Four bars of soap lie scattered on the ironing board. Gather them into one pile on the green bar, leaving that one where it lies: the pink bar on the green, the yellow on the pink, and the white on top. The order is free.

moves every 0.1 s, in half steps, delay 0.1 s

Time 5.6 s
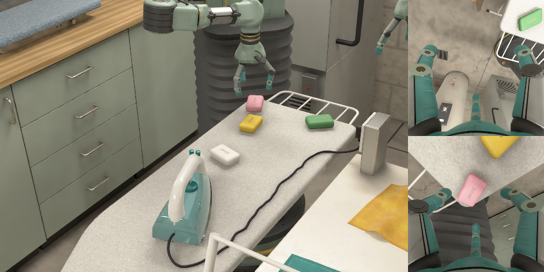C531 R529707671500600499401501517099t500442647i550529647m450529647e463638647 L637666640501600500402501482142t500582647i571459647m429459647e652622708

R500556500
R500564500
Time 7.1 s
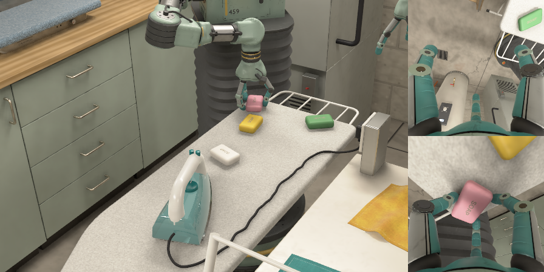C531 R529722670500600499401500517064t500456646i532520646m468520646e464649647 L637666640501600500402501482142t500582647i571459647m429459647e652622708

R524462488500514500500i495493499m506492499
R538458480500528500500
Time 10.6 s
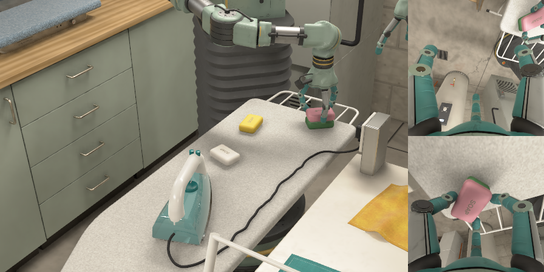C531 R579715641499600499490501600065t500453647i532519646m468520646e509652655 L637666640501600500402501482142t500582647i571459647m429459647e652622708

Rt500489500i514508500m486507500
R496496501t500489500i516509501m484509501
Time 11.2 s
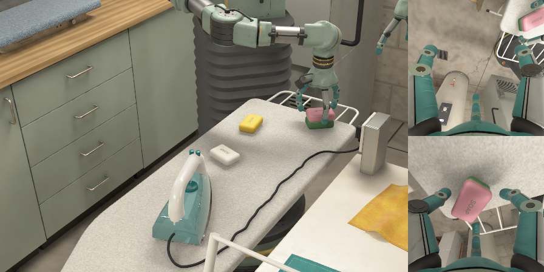C531 R579715641499600499490501600099t500441647i549529647m451529647e509652655 L637666640501600500402501482142t500582647i571459647m429459647e652622708

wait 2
R492486502
R484474501500498500500
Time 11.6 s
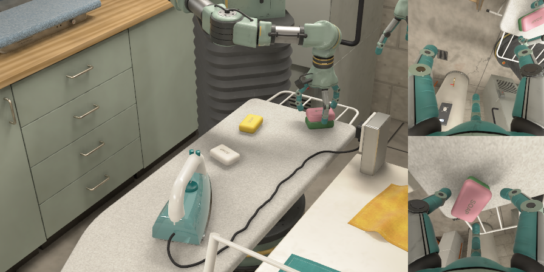C531 R579715641499600499490501600100t500442647i550529647m450529646e509652655 L637666640501600500402501482142t500582647i571459647m429459647e652622708

R465462501500490500500
R446458500500480500500
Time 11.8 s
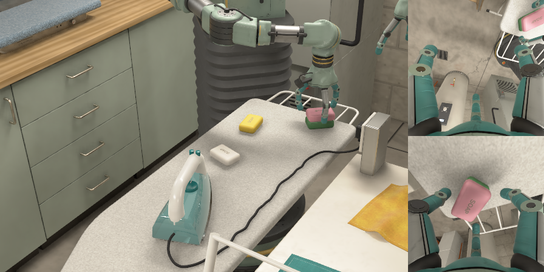C531 R578714641499600499490501600100t500442647i550529647m450529646e509651655 L637666640501600500402501482142t500582647i571459647m429459647e652622708

R424460498500468500500
R409464497500458500500
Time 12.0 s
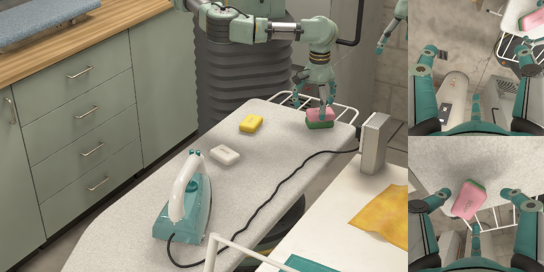C531 R575711640499600499486501599100t500442647i550529647m450529646e505648653 L637666640501600500402501482142t500582647i571459647m429459647e652622708

R401470497500452500500
R397474499500450500500
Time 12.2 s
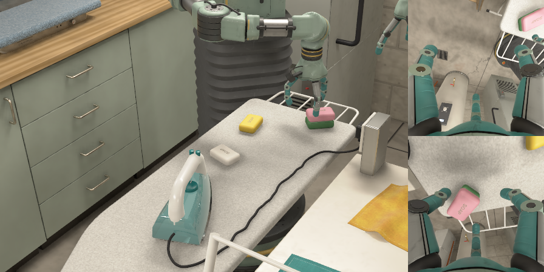C531 R569708640500600499476501597100t500442647i550529647m450529646e498646651 L637666640501600500402501482142t500582647i571459647m429459647e652622708

R397480499500448500500
R397484499503448501500
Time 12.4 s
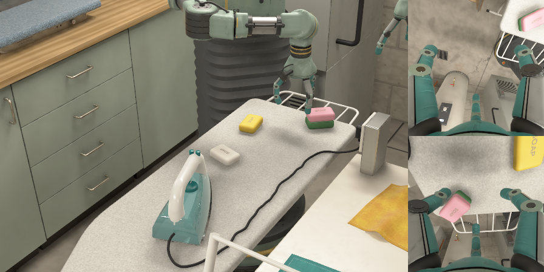C531 R561706640500600499463501593100t500442647i550529647m450529646e490644649 L637666640501600500402501482142t500582647i571459647m429459647e652622708

R396488497503448501500
R396492497501450502500
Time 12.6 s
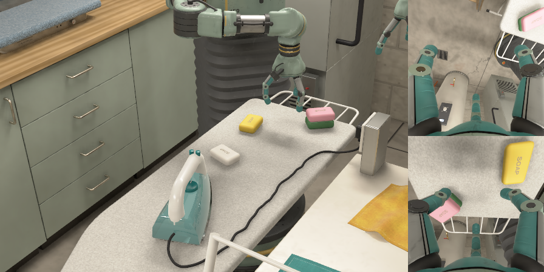C531 R553705640500600499450501586100t500442647i550529647m450529646e482642647 L637666640501600500402501482142t500582647i571459647m429459647e652622708

R396496497500450500500
R399500498500450500500
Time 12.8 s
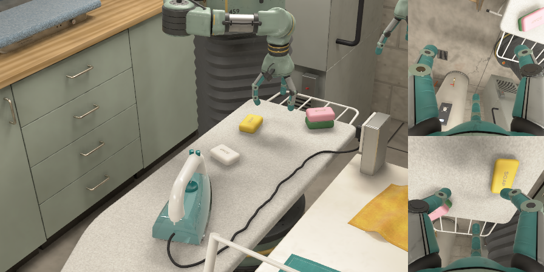C531 R545704640500600499438501578100t500442647i550529647m450529646e474640647 L637666640501600500402501482142t500582647i571459647m429459647e652622708

R405504498500450500500
R416510499500450500500
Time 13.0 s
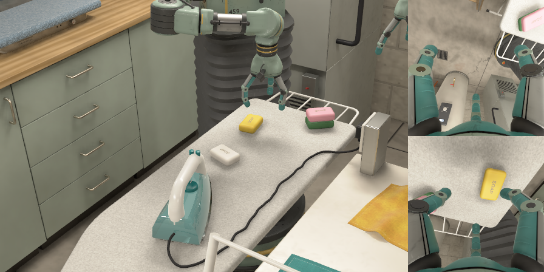C531 R537704639500600499428501569100t500442647i550529647m450529646e466639647 L637666640501600500402501482142t500582647i571459647m429459647e652622708

R439514498500456500500
R458516500501464502500
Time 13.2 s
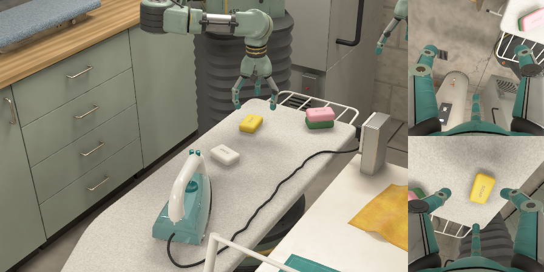C531 R530705639500600499419501558100t500442647i550529647m450529646e459638648 L637666640501600500402501482142t500582647i571459647m429459647e652622708

R477512501501476502500
hold
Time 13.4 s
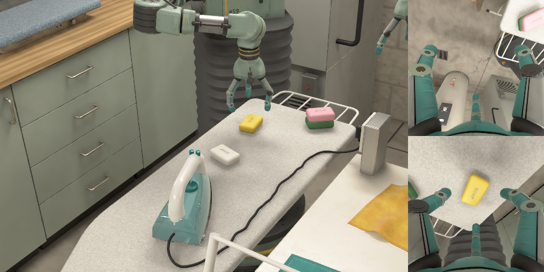C531 R526706639500600499413501549100t500442647i550529647m450529646e456639649 L637666640501600500402501482142t500582647i571459647m429459647e652622708

hold
hold
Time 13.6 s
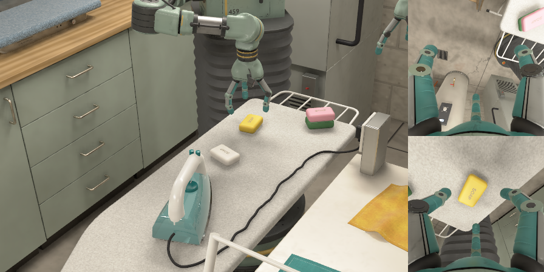C531 R525707639500600499410500544100t500442647i550529647m450529646e455639649 L637666640501600500402501482142t500582647i571459647m429459647e652622708

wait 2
R499498503
hold
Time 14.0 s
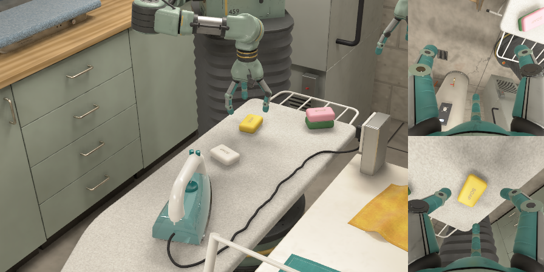C531 R524707639500600499410500544100t500442647i550529647m450529646e455639649 L637666640501600500402501482142t500582647i571459647m429459647e652622708

R501498502
hold
hold
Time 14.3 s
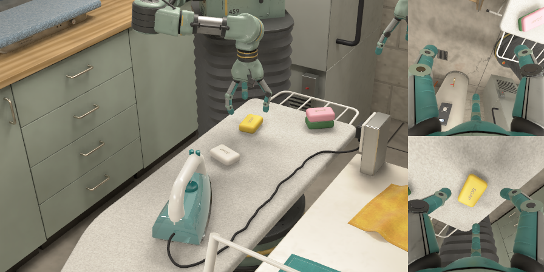C531 R525707639500600499410500544100t500442647i550529647m450529646e455639649 L637666640501600500402501482142t500582647i571459647m429459647e652622708

hold
R497516503
R497536503
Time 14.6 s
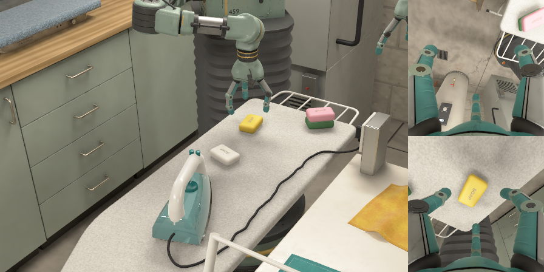C531 R525707639500600499410500544100t500442647i550529647m450529646e455639649 L637666640501600500402501482142t500582647i571459647m429459647e652622708

R497558503
R498566501
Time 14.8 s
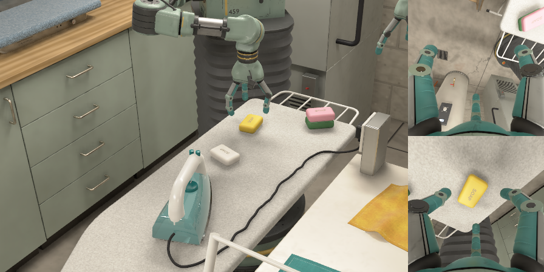C531 R525709639500600499410500544100t500442647i550529647m450529646e455640648 L637666640501600500402501482142t500582647i571459647m429459647e652622708

R499560503e504552499
R498548501t500506500i498498500m504498501
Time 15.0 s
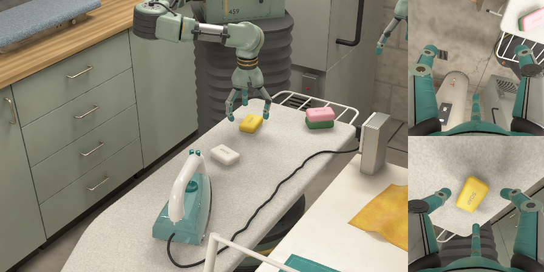C531 R525715639499600499410500544100t500442647i550529647m450529646e456643648 L637666640501600500402501482142t500582647i571459647m429459647e652622708

R499532503t500513500i491494500m511494501
R498516501m511494500
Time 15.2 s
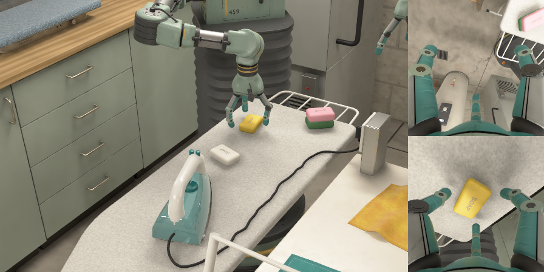C531 R525720639500600499410500544098t500443647i550529647m451529646e456647648 L637666640501600500402501482142t500582647i571459647m429459647e652623708

R497506503t500508500i490495500m510494500
Rt500508500i490494500m510494500
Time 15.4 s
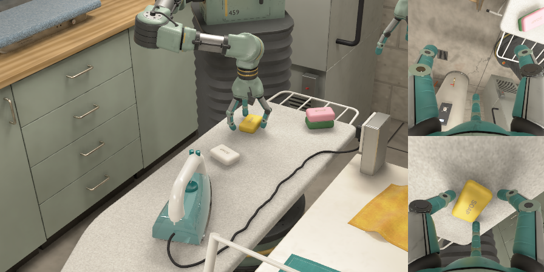C531 R525722639500600499410500544082t500452647i543525647m458525647e456649648 L637666640501600500402501482142t500582647i571459647m429459647e652623708

Rt500511500i489494500m510494500
Rt500501500i496498500m503498500
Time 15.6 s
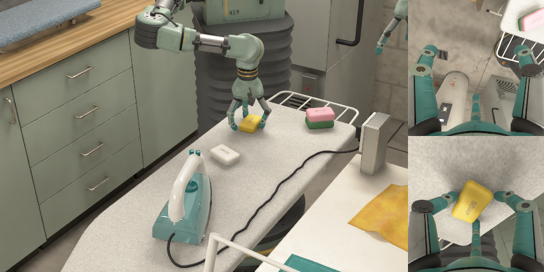C531 R525722639500600499410500544072t500455647i539522647m463522647e456649648 L637666640501600500402501482142t500582647i571459647m429459647e652622708

Rt500503499i498498499m503497499
Rt500507498i495495498m506494498
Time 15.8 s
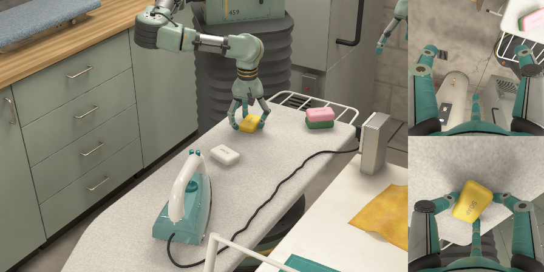C531 R525722639500600499410500544067t500456647i535521647m466521647e456649648 L637666640501600500402501482142t500582647i571459647m429459647e652623708

R501492502t500510498i492493497m509493497
R503480501i493494498m508493497
R513462500499506498500t500513498i492493498m509492497
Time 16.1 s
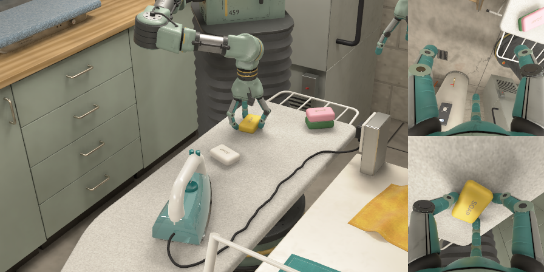C531 R525722639500600499410500544065t500456647i534520646m467520647e456649648 L637666640501600500402501482142t500582647i571459647m429459647e652623708

R526444502499516498500i494494499m507491498
R545436505499528498500t500512498i495493499m507490498
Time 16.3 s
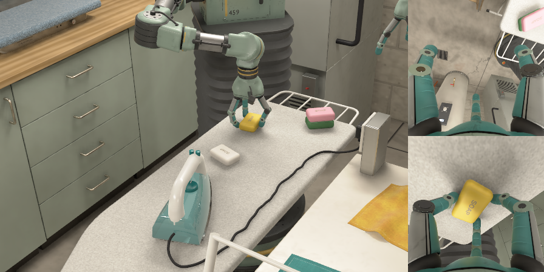C531 R525720639500600499410500544063t500457647i532520646m469520646e456648648 L637666640501600500402501482142t500582647i571459647m429459647e652623708

R566436505500538500500
R581442506500544500500
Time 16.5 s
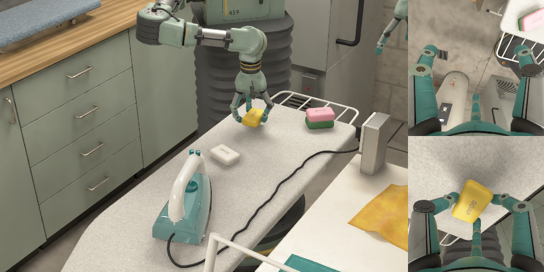C531 R528715639500600499413501550062t500457647i531520646m469520646e458646648 L637666640501600500402501482142t500582647i571459647m429459647e652623708

R592450507500548500500i496492498m506489498
R599456507500550500500
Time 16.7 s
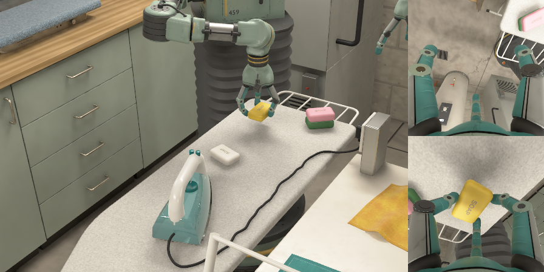C531 R534711639500600499420501559062t500457647i531520646m469520646e464643647 L637666640501600500402501482142t500582647i571459647m429459647e652623708

R600462506500550500500
R602466506500550500500
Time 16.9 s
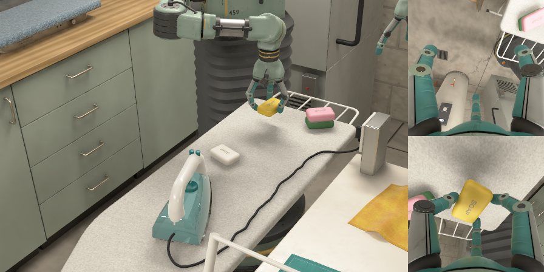C531 R542707639500600499428500570062t500456647i531519646m468520646e472642647 L637666640501600500402501482142t500582647i571459647m429459647e652623708

R603472508499550498500i498493499m505489498
R603476508499550498500
